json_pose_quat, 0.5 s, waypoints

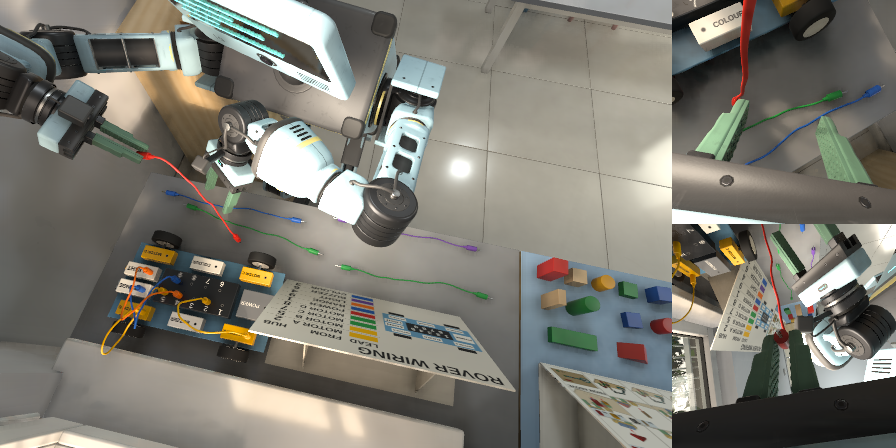R 489 -168 1038, -8 82 -57, -100 -9 0, 12. L 447 -89 849, 44 -27 -86, -53 -85 0, 65. Base. Camera 713 252 1565, -38 -9 -92, -34 94 5
{"right": {"position": [0.489, -0.168, 1.038], "rotation": [0.312, -0.655, 0.598, 0.342], "gripper": 0.012}, "left": {"position": [0.447, -0.089, 0.849], "rotation": [0.073, 0.926, -0.266, 0.257], "gripper": 0.065}, "base": [0.000, 0.000, 0.000]}

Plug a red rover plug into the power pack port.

{"right": {"position": [0.490, -0.168, 1.134], "rotation": [0.269, -0.675, 0.621, 0.294], "gripper": 0.000}, "left": {"position": [0.434, -0.081, 0.849], "rotation": [0.073, 0.925, -0.270, 0.256]}}
